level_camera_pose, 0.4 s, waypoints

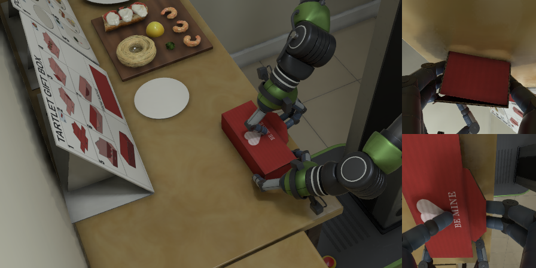R 106 954 762, -1 100 0, 89 1 45, 38, tips 0 -29 130, 12 26 130, -12 26 131. L 109 985 677, -33 62 71, -88 7 -47, 75, tips 0 54 145, 12 -35 148, -12 -39 149. Base. Camera 1014, -5 78 62, 100 7 0
R527738441499600500589501545038t500500500i500500500m500500500 L527746419467562571412507453075t500500500i500500500m500500500 B500500500

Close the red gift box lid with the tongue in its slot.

R529738442521597511587477544037i500500501 L527746419467562571412506453059t500478499i500529493m500504499
